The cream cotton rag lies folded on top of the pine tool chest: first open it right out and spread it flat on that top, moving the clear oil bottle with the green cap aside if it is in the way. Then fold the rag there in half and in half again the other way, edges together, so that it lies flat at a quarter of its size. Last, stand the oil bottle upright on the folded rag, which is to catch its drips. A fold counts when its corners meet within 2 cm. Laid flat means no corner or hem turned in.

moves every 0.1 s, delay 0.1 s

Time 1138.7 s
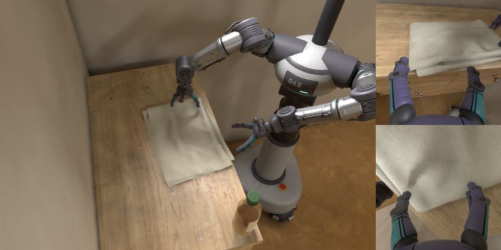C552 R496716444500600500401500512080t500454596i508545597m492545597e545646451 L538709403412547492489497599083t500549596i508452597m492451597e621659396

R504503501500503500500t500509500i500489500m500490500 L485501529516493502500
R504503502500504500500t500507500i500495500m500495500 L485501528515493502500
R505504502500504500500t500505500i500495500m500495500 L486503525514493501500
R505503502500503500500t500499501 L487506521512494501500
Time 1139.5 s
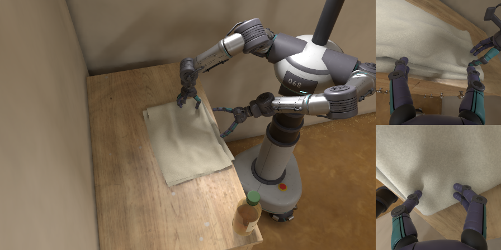C552 R500719445500600500402500522046t500470597i508526597m492526596e547646450 L526715421412547494474463589083t500549596i508452597m492451597e607668402

R502506501e496499503 L500507499
R501509500e493499504 L500502500
R499507500
R499505500
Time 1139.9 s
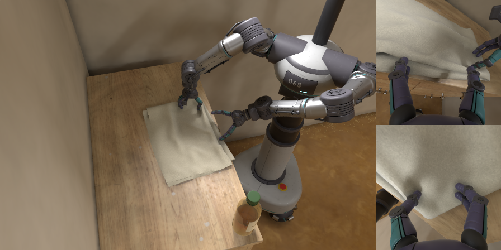C552 R501721445500600500403500525050t500469596i508530597m492530597e545646451 L525718421412547494474463589083t500549596i508452597m492452597e606670402

R500503500
Rm500501500
Lm500499499
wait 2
R500501500 L500503500
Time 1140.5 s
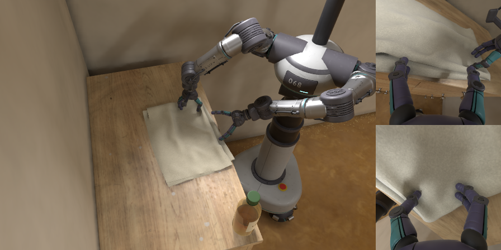C552 R501722445500600500403500525050t500469596i508530597m492530596e545646451 L525718421412547493474463589083t500549596i508452597m492452597e606670402

Rt500501501m500501501 L500504500
R499501503m500502501
R498501507
R498501508 Lm500497500
R498501508 Lm500496499
